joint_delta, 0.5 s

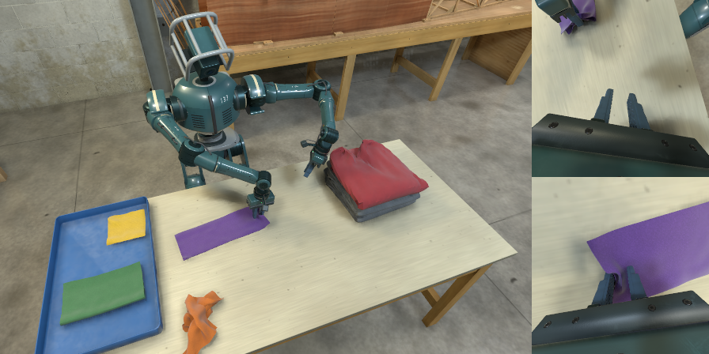R joints 87 -15 -118 55 -80 73 66, 463 95 821, 1 -13 -99, 7 -99 13, 24. L joints 79 84 -87 106 -70 73 -103, 384 356 927, 0 -42 -91, -87 45 -21, 26. Torso joints 394. Base. Camera 1324 -170 1938, -67 24 -70, 33 94 0

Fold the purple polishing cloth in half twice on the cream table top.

R497523506530494464507490 B500500500
